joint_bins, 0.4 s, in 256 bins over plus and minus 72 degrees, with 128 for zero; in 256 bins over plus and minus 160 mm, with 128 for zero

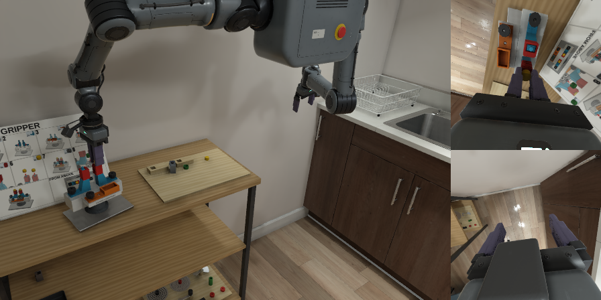R joints -14 -4 24 113 19 -80 -43, 350 -446 165, 24 -21 -95, -3 -98 21, 94. L joints 41 92 -83 93 -48 -1 12, 265 615 190, 0 1 -100, 98 20 0, 19. Torso joints 775. Base. Camera -788 855 775, 72 -52 -47, -57 -82 4

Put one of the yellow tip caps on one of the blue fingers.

128 128 128 128 128 128 128 255 129 129 130 133 125 125 132 108 128 128 128 128
